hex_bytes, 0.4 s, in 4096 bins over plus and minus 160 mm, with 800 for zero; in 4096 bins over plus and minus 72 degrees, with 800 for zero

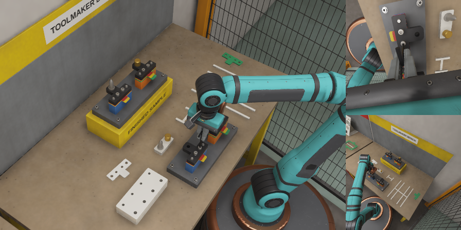R 173 1123 884, 0 100 0, -87 0 49, 6. Camera 1292, 5 76 65, 100 -7 0

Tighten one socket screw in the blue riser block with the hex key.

7FB8017FD7FE8012D2FFF
